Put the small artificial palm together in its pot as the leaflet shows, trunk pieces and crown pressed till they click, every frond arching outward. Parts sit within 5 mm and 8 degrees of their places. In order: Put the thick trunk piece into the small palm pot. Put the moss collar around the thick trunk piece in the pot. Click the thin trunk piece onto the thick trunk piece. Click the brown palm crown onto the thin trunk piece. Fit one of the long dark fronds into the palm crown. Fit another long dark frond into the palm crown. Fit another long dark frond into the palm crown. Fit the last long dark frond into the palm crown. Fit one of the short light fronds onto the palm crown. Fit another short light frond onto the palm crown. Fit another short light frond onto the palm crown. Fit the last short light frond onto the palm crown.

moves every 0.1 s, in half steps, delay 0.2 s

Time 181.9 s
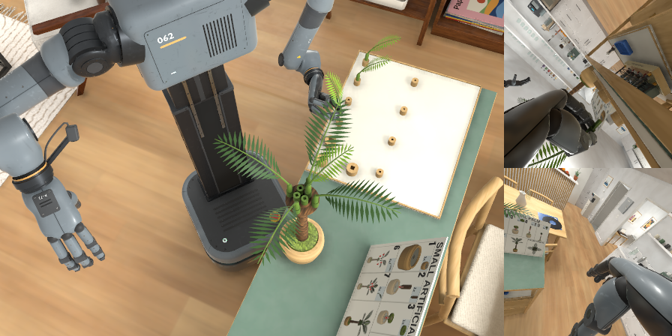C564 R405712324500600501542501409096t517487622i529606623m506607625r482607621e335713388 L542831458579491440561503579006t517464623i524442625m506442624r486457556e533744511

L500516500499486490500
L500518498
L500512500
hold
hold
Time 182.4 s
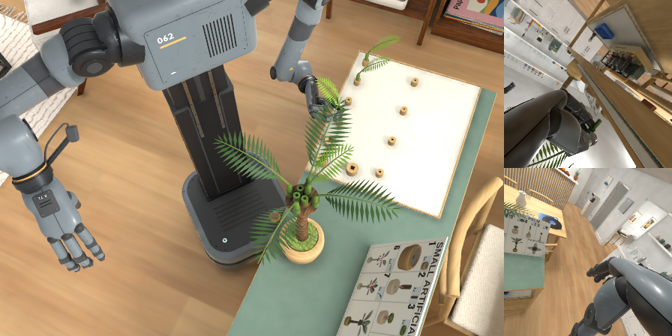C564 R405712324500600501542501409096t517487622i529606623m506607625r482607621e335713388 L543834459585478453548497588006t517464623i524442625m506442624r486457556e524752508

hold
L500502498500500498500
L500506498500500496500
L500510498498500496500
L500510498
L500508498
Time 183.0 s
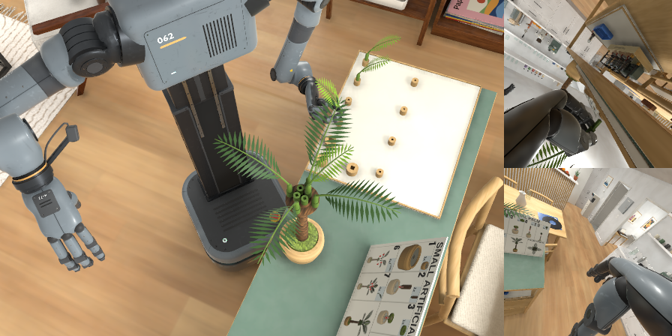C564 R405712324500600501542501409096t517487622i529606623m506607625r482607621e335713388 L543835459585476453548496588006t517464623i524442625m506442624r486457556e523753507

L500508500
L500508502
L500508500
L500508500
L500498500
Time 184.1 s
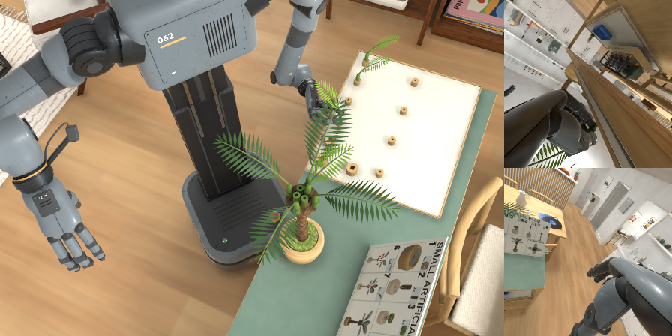C564 R405712324500600501542501409096t517487622i529606623m506607625r482607621e335713388 L543837459585476453548496588006t517464623i524442625m506442624r486457556e520756504

L500502500t506470486i499517492m500514493
hold
L500502500i499518492
hold
L498502500t505470486
L498504500
hold
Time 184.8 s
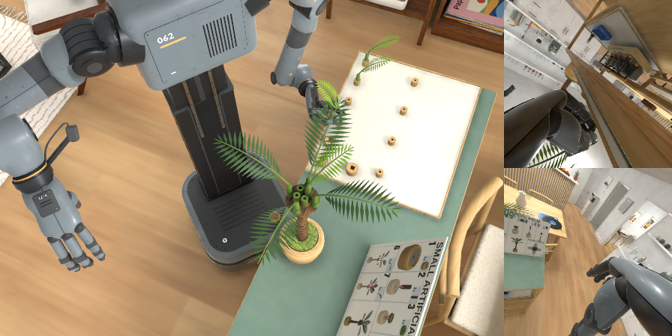C564 R405712324500600501542501409096t517487622i529606623m506607625r482607621e335713388 L543837459585476453548496588005t518464623i524442624m506442624r486457556e519756504

L500502498
hold
L500502500
L500502500
L500502500
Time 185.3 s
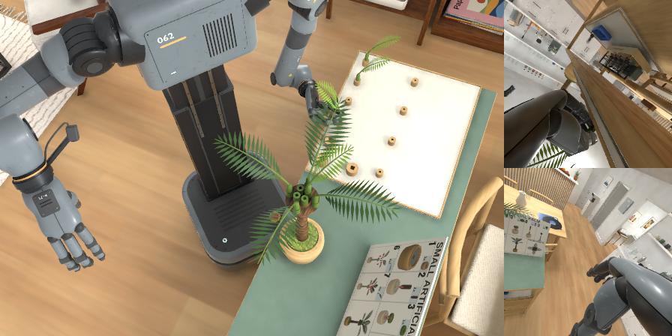C564 R405712324500600501542501409096t517487622i529606623m506607625r482607621e335713388 L543838459585476453548496588005t517464623i524442624m506442624r486457556e519757503

L500502500
L500502500
L500502500
L500502500
L500502500
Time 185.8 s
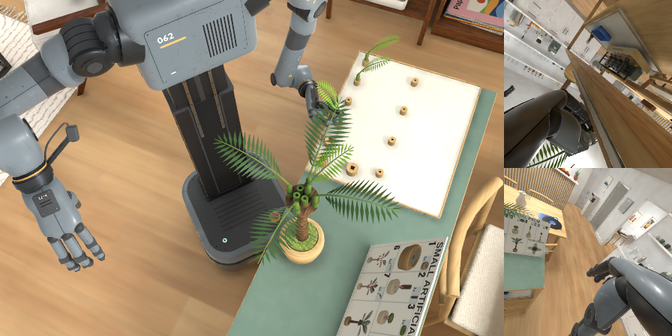C564 R405712324500600501542501409096t517487622i529606623m506607625r482607621e335713388 L543839459585476453548496588005t517464623i524442624m506442624r486457556e518757502

L500502500
L500502498
L500502500
L500502500
L500502500
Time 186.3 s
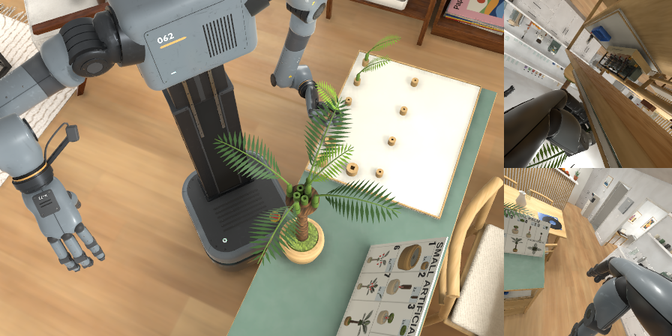C564 R405712324500600501542501409096t517487622i529606623m506607625r482607621e335713388 L543839459585476453548496588005t517464623i524442624m506442624r486457556e518758502

L500502500
L500502498
L500502498
L500504500
hold
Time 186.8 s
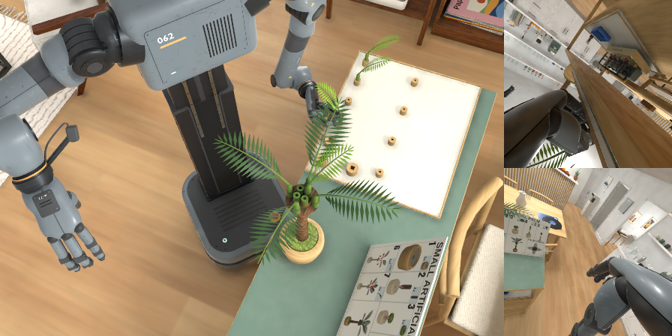C564 R405712324500600501542501409096t517487622i529606623m506607625r482607621e335713388 L543840459585476453548496588005t517464623i524442624m506442624r486457556e517758501

hold
L498502500
hold
L500502500
L500502500
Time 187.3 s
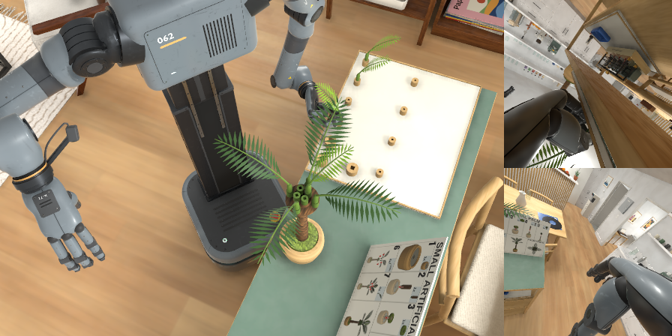C564 R405712324500600501542501409096t517487622i529606623m506607625r482607621e335713388 L542841459585476453548496588005t517464623i524442624m506442624r486457556e516759500

L500502500
hold
L500502500
hold
hold
L500498500
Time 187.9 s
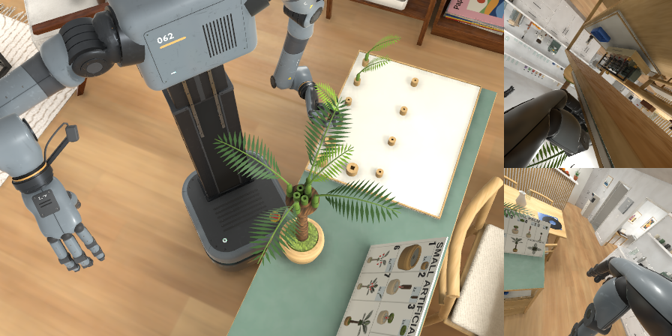C564 R405712324500600501542501409096t517487622i529606623m506607625r482607621e335713388 L543841459585476453548497588005t517464623i524442624m506442624r486457556e516759500

L500498498
L500498498500500498500
L498496500
hold
L498500500
L498502500
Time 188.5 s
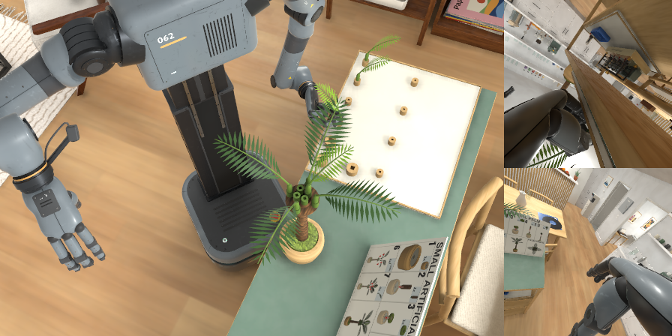C564 R405712324500600501542501409096t517487622i529606623m506607625r482607621e335713388 L542840459585475453548496588005t517464623i524442624m506442624r486457556e516759500

hold
L500502500
L500504500
hold
L498500500
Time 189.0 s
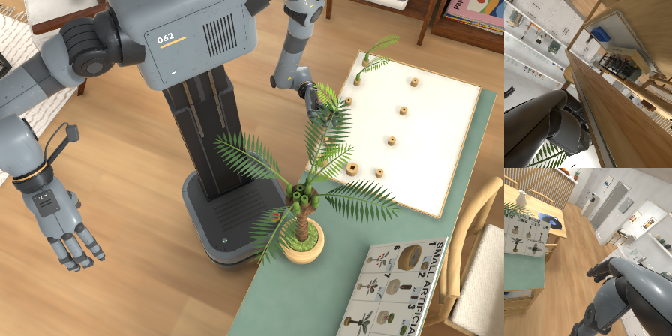C564 R405712324500600501542501409096t517487622i529606623m506607625r482607621e335713388 L542840459585475453548496588005t517464623i524442624m506442624r486457556e516759500

hold
L500500502
L500496502
L500498500
L500502500
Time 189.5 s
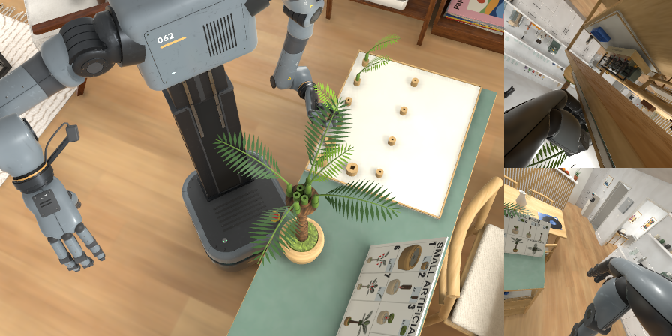C564 R405712324500600501542501409096t517487622i529606623m506607625r482607621e335713388 L542841459585475453548496588005t517464623i524442624m506442624r486457556e515759500

hold
L500504500
hold
L500502502
L500502500
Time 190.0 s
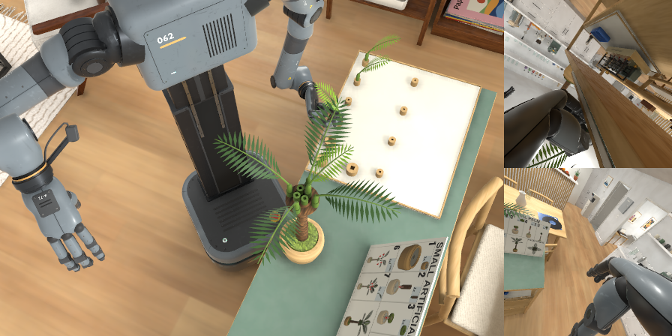C564 R405712324500600501542501409096t517487622i529606623m506607625r482607621e335713388 L542841459585475453548496588005t517464623i524442624m506442624r486457556e515760499

hold
hold
hold
Lt504470486
L500500502
L504498500
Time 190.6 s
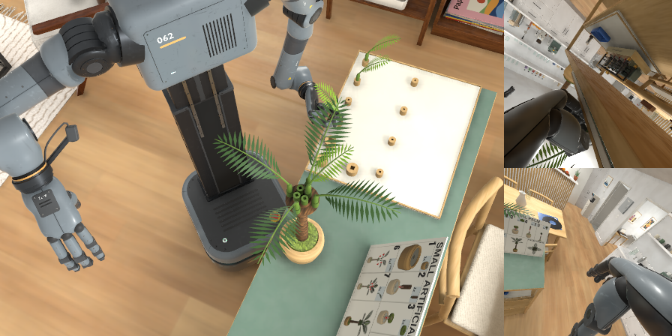C564 R405712324500600501542501409096t517487622i529606623m506607625r482607621e335713388 L542841459585475453548496588005t517464623i524442624m506442624r486457556e515760499

L504498500
hold
L502496498
hold
L502500498
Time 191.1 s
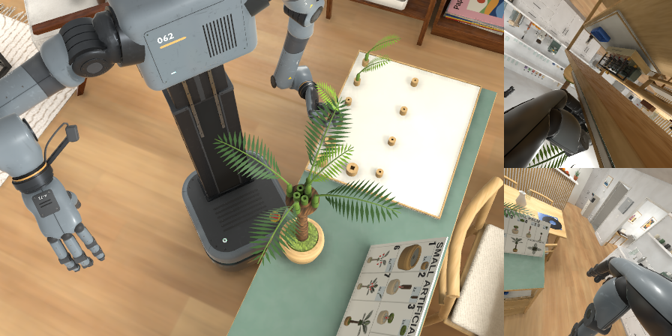C564 R405712324500600501542501409096t517487622i529606623m506607625r482607621e335713388 L543841459585475453548496588005t517464623i524442624m506442624r486457556e516759500

L502502498
hold
L502504500
hold
L502502498
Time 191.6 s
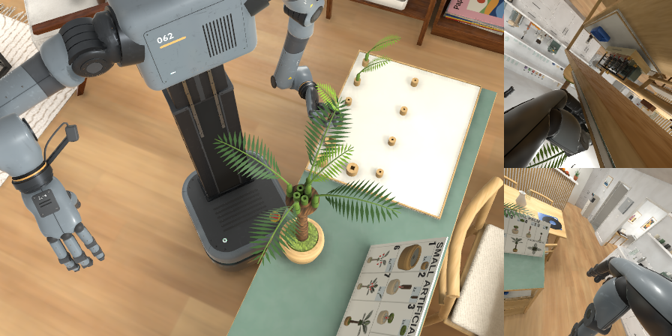C564 R405712324500600501542501409096t517487622i529606623m506607625r482607621e335713388 L543840459585475453548496588005t517464623i524442624m506442624r486457556e516759500

hold
L500498498
hold
hold
L500502498
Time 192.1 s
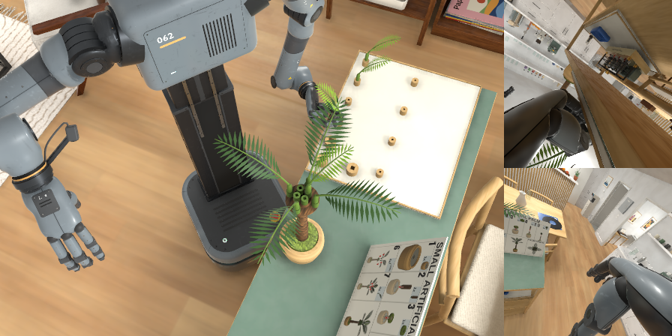C564 R405712324500600501542501409096t517487622i529606623m506607625r482607621e335713388 L543840458585475453547496588005t517464623i524442624m506442624r486457556e516759500

L500502500
L500502500
L500504498
hold
L498502498
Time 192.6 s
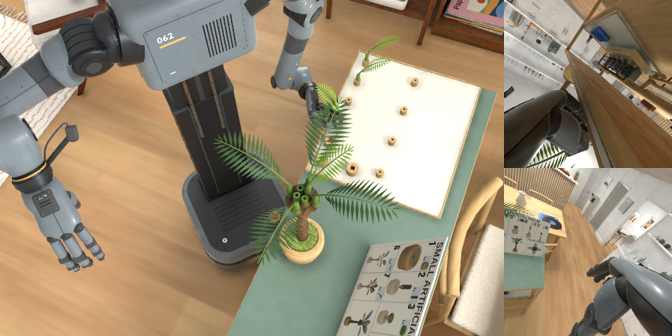C564 R405712324500600501542501409096t517487622i529606623m506607625r482607621e335713388 L543841458585475453548496588005t517464623i524442624m506442624r486457556e515759500

L496498500
L498498498
L500500498
L500502498
hold
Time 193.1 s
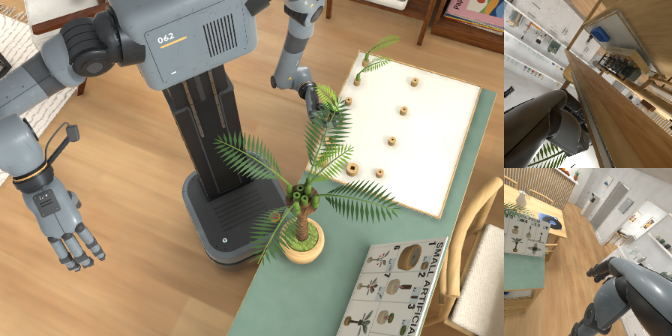C564 R406712324500600501542501409096t517487622i529606623m506607625r482607621e335713388 L543841458585475453547496588005t517464623i524443624m506442624r486457556e516759500

L500504500
hold
L496500500
L498498500
L498500500
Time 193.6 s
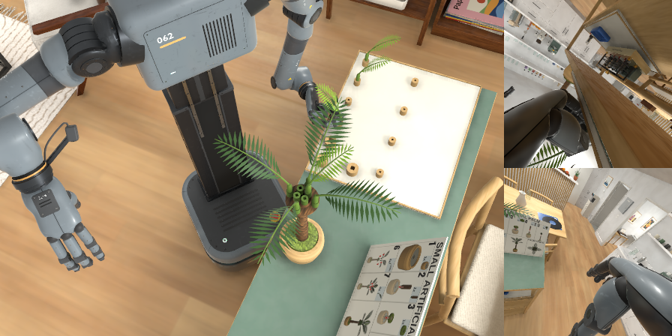C564 R405712324500600501542501409096t517487622i529606623m506607625r482607621e335713388 L543841458585475453548496588005t517464623i524443624m506442624r486457556e515760499

L498502500
L500504500
hold
L498502502
L496500504
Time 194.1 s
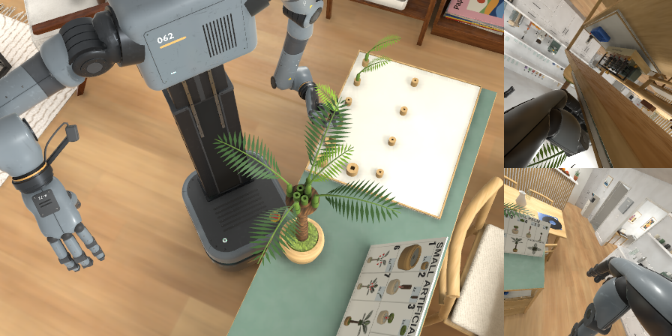C564 R405712324500600501542501409096t517487622i529606623m506607625r482607621e335713388 L543841458585475453548496588005t517464623i524443624m506442624r486457556e515760499

L498500502
L500502502
hold
L498504502
hold
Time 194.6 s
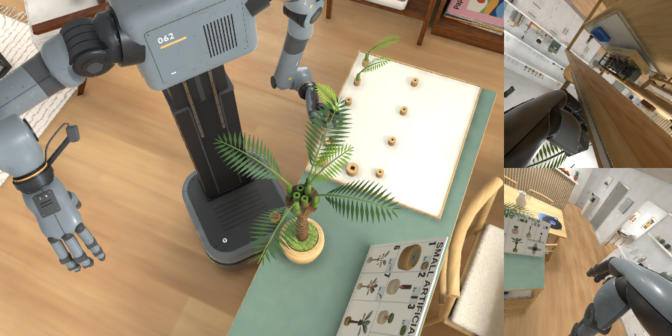C564 R405712324500600501542501409096t517487622i529606623m506607625r482607621e335713388 L543841459585475453548496588005t517464623i524442624m506442624r486457556e515760500

L500500504
L498498506
L498500504
L498502502
L498502502
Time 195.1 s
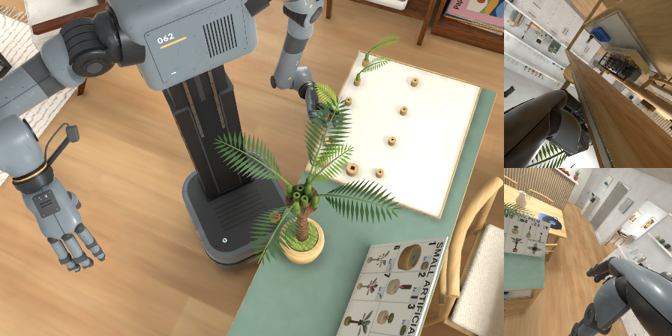C564 R406712324500600501542501409096t517487622i529606623m506607625r482607621e335713388 L543841459585475453548496588005t517464623i524442625m506442624r486457556e515759500

L500504502
hold
L498502504
L500500504
L502500504
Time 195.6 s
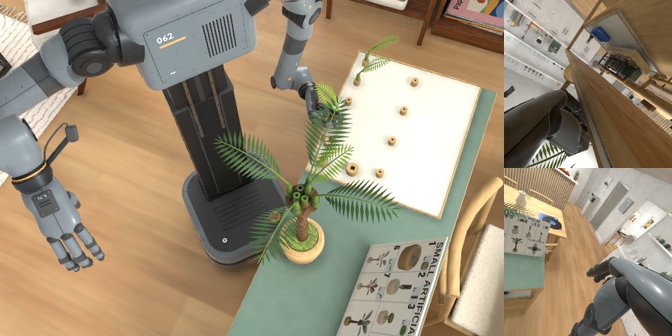C564 R405712324500600501542501409096t517487622i529606623m506607625r482607621e335713388 L543841459585475453548497588005t517464623i524442625m506442624r486457556e515760499

L502502504
hold
L502504502
L502504502
L502500504
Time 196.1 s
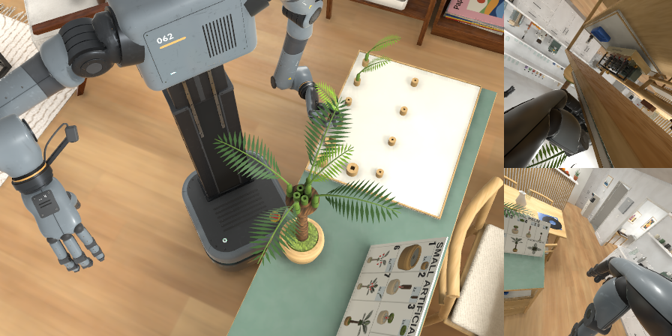C564 R405712324500600501542501409096t517487622i529606623m506607625r482607621e335713388 L543841459585475453548497588005t517464623i524442625m506442624r486457556e515760500

hold
hold
L502502502
L502504502
hold
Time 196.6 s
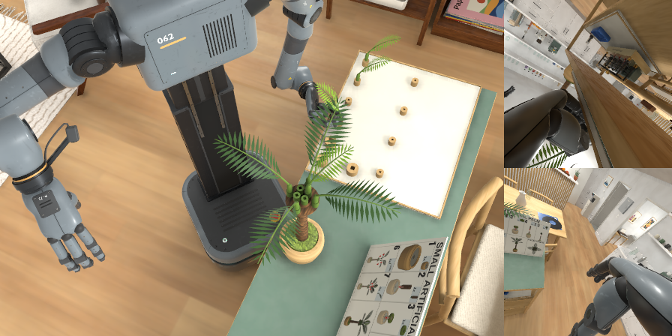C564 R405712324500600501542501409096t517487622i529606623m506607625r482607621e335713388 L543841459585475453548497588005t517464623i524442625m506442624r486457556e515760500

hold
L506500502
L506500504
L506500504
L504498500
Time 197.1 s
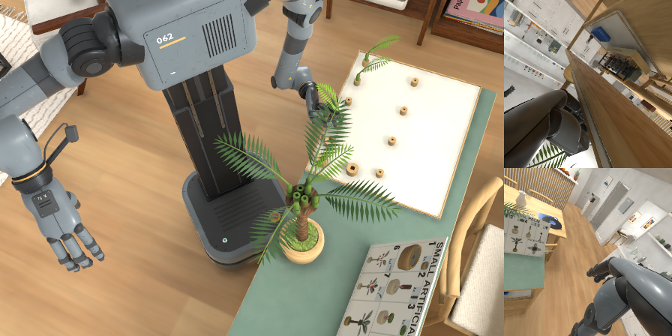C564 R405712324500600501542501409096t517487622i529606623m506607625r482607621e335713388 L543841459585476453548497588005t517464623i524442625m506442624r486457556e515760500

hold
L504500500
L502502500
hold
L502504500
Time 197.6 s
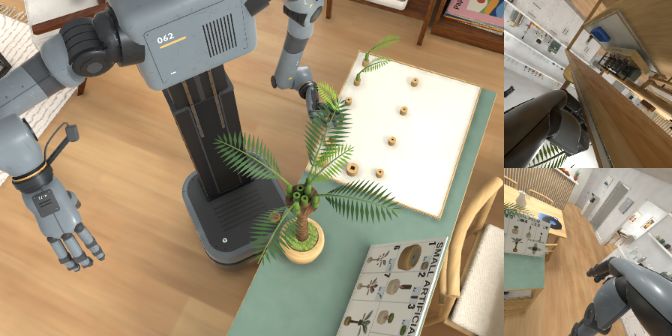C564 R405712324500600501542501409096t517487622i529606623m506607625r482607621e335713388 L543841459585475453548496588005t517464623i524442625m506442624r486457556e515759500

L504502500
L504500498
L502498496
L502500500
L502502500
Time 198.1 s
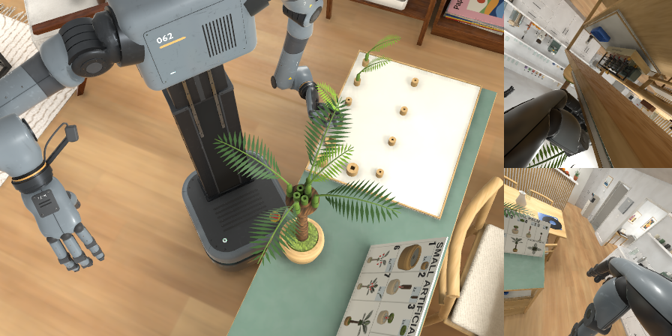C564 R405712324500600501542501409096t517487622i529606623m506607625r482607621e335713388 L543841459585476453548496588005t517464623i524442625m506442624r486457556e515759500

hold
L500504500
hold
L500502498
L500500496
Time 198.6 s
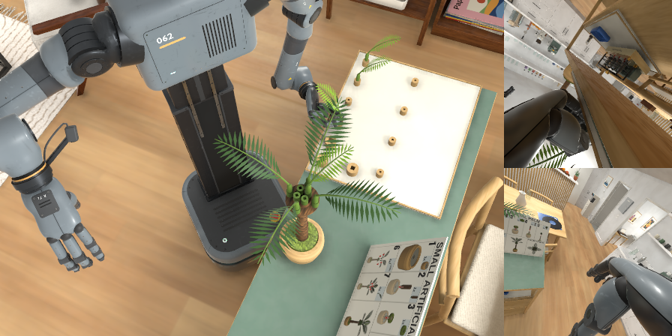C564 R405712324500600501542501409096t517487622i529606623m506607625r482607621e335713388 L543841459585475453548496588005t517464623i524442625m506442624r486457556e515760500

L498500496
L496498496
hold
L498500498
L498500500t506470486
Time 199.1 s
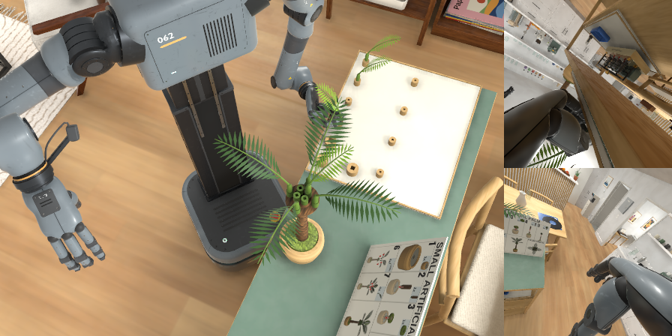C564 R405712324500600501542501409096t517487622i529606623m506607625r482607621e335713388 L543841458585475453547496588005t517464623i524443624m506442624r486457556e515759500

L498502500
hold
hold
L498504498
L494502498
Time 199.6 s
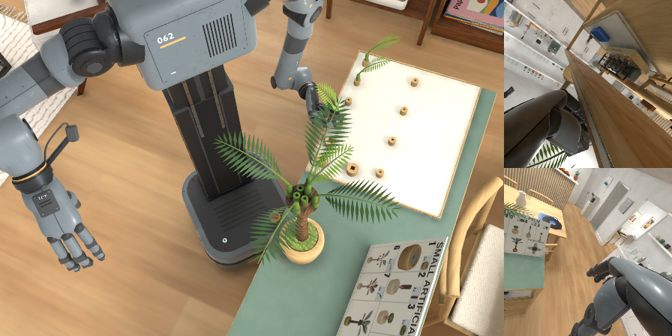C564 R405712324500600501542501409096t517487622i529606623m506607625r482607621e335713388 L543841458585475453548496588005t517464623i524443624m506442624r486457556e515759500

L492498500
L496500498
L500502498
hold
L500502500
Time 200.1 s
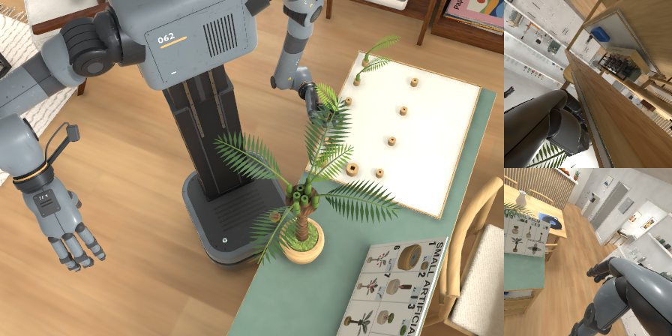C564 R406712324500600501542501409096t517487622i529606623m506607625r482607621e335713388 L543841458585475453548496588005t518464623i524443624m506442624r486457556e515759500

L500504500
L498502500
L496500502
L498500502
hold
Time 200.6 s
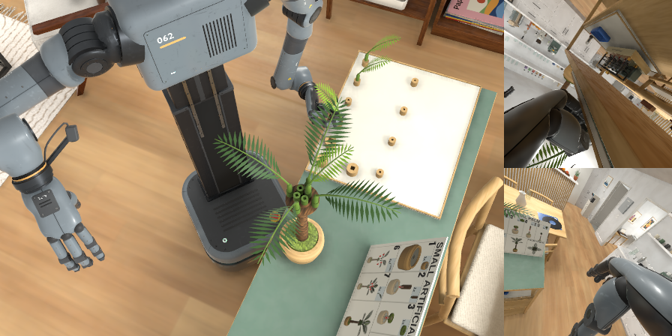C564 R405712324500600501542501409096t517487622i529606623m506607625r482607621e335713388 L543841458585475453548496588005t518464623i524443624m506442624r486457556e515760500

hold
L498502500
L498504500
hold
L496502502
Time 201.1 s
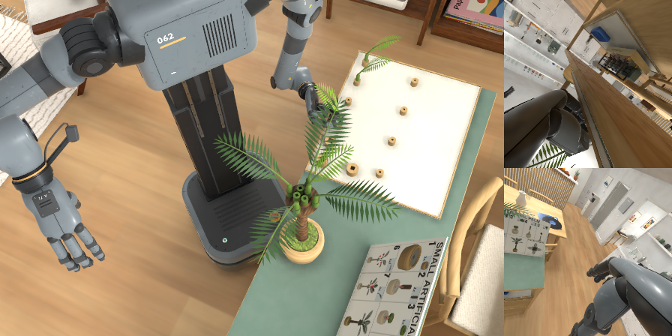C564 R405712324500600501542501409096t517487622i529606623m506607625r482607621e335713388 L543841458585475453547496588005t518464623i524443624m506442624r486457556e515760500

L494500504
L498498502
L500500502
L498502502t504470487i499519492m500513494
L498504502
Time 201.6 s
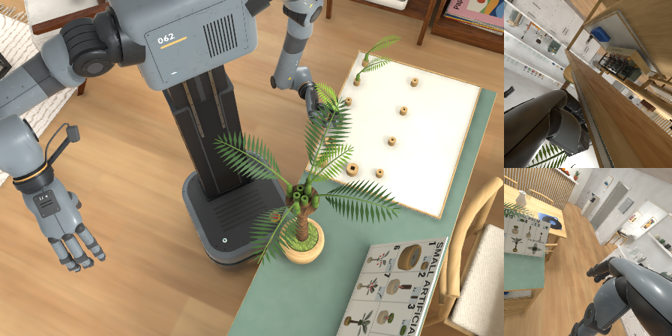C564 R406712324500600501542501409096t517487622i529606623m506607625r482607621e335713388 L543841458585475453548496588005t518464623i524442625m506442624r486457556e515759500

hold
hold
L500500506
L500500504
hold
